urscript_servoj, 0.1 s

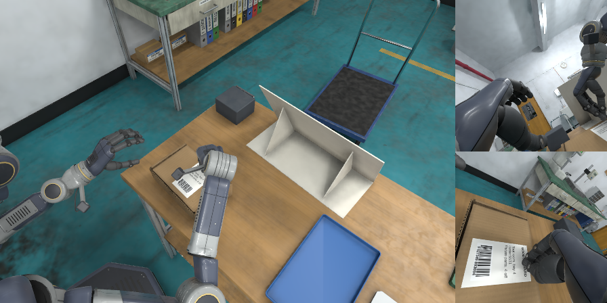R joints 23 70 -59 75 80 -75 -28, 561 -13 944, 3 8 -100, 35 93 9, 0, tips 14 49 122, 23 51 126, 4 49 125, -12 51 122, -28 53 110. L joints 21 -39 -36 140 32 -1 -54, 407 113 1032, 93 -6 -37, -37 2 -93, 73, tips 15 -3 124, 21 -91 125, 3 -91 125, -12 -92 122, -28 -92 108. Torso joints 510. Base. Camera 306 -471 1708, 37 49 -79, 80 -60 0
servoj([0.3930, 1.2244, -1.0282, 1.3043, 1.3980, -1.3052, -0.4820]) # right
rq_move(255) # right
set_thumb([0.014, 0.049, 0.122]) # right
set_index([0.023, 0.051, 0.126]) # right
set_middle([0.004, 0.049, 0.125]) # right
set_ring([-0.012, 0.051, 0.122]) # right
set_little([-0.028, 0.053, 0.110]) # right
servoj([0.3605, -0.6728, -0.6365, 2.4366, 0.5645, -0.0172, -0.9508]) # left
rq_move(61) # left
set_thumb([0.015, -0.003, 0.124]) # left
set_index([0.021, -0.091, 0.125]) # left
set_middle([0.003, -0.091, 0.125]) # left
set_ring([-0.012, -0.092, 0.122]) # left
set_little([-0.028, -0.092, 0.108]) # left
set_torso([0.510])
set_base([0.000, 0.000, 0.0000])

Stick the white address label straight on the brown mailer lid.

servoj([0.4137, 1.2096, -1.0259, 1.3059, 1.3997, -1.3116, -0.5059]) # right
set_thumb([0.019, 0.072, 0.109]) # right
set_index([0.019, 0.034, 0.118]) # right
set_middle([0.005, 0.043, 0.121]) # right
set_little([-0.028, 0.054, 0.110]) # right
set_middle([0.004, -0.091, 0.125]) # left
set_little([-0.028, -0.093, 0.108]) # left
set_base([0.000, 0.000, -0.0001])
